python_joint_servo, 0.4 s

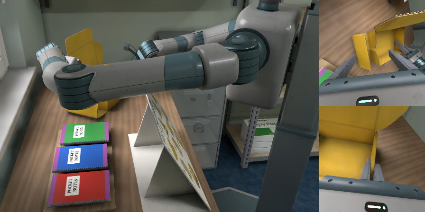R joints 59 31 -75 108 -153 80 -113, 706 -113 807, 64 5 -77, 10 -99 2, 9. L joints 83 44 -90 84 -66 61 -143, 691 172 889, 4 -58 -81, 7 -81 58, 123. Torso joints 659. Base. Camera -84 1063 1492, 37 -78 -50, -90 -44 3
right.servo_j([1.033, 0.547, -1.306, 1.882, -2.665, 1.402, -1.980])
right.gripper.move(0.009)
left.servo_j([1.455, 0.765, -1.574, 1.467, -1.158, 1.068, -2.499])
left.gripper.move(0.123)
torso.move(0.659)
base.move(0.000, 0.000, 0.000)

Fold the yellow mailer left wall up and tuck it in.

right.servo_j([1.037, 0.539, -1.314, 1.879, -2.675, 1.420, -1.980])
right.gripper.move(0.000)
left.servo_j([1.370, 0.719, -1.569, 1.437, -1.181, 0.984, -2.529])
left.gripper.move(0.120)
